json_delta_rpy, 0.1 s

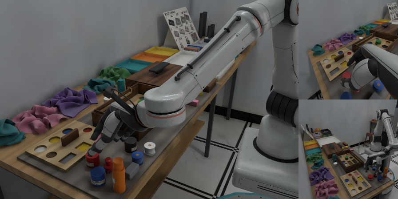R 560 401 88, 56 32 -77, 50 -87 0, 31, tips 21 30 177, 22 103 178, 9 61 105, -14 57 93, -30 55 84. Camera 150 904 536, 38 -81 -44, -90 -43 1

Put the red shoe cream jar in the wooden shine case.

{"arm": {"position": {"x": -0.3, "y": -0.1, "z": -3.3}}}
